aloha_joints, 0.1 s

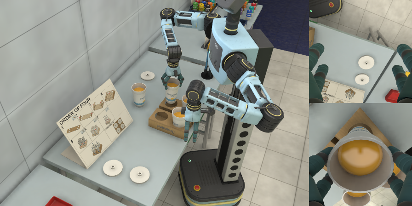R joints 84 40 -101 131 -103 81 82, 313 -89 210, 0 0 -100, -98 -18 0, 69, tips 19 -42 130, 19 43 131, -19 42 131, -19 -43 131. L joints 122 104 -109 130 -88 104 103, 319 399 335, 0 0 -100, 25 97 0, 104, tips 19 60 131, 19 -60 131, -19 -60 131, -19 60 131. Torso joints 842. Base. Camera 602 1322 1325, -10 -74 -66, -99 13 0
[2.135, 1.814, -1.906, 2.264, -1.534, 1.814, 1.791, 0.93, 0.019, 0.060, 0.131, 0.019, -0.060, 0.131, -0.019, -0.060, 0.131, -0.019, 0.060, 0.131, 1.470, 0.704, -1.771, 2.289, -1.805, 1.417, 1.426, 0.62, 0.019, -0.042, 0.130, 0.019, 0.043, 0.131, -0.019, 0.042, 0.131, -0.019, -0.043, 0.131, 0.842, 0.000, 0.000, 0.000]

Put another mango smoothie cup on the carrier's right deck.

[2.135, 1.814, -1.906, 2.264, -1.534, 1.815, 1.792, 0.93, 0.019, 0.060, 0.131, 0.019, -0.060, 0.131, -0.019, -0.060, 0.131, -0.019, 0.060, 0.131, 1.449, 0.742, -1.773, 2.285, -1.805, 1.374, 1.384, 0.49, 0.019, -0.035, 0.129, 0.019, 0.034, 0.131, -0.019, 0.033, 0.131, -0.019, -0.035, 0.131, 0.842, 0.000, 0.000, 0.000]
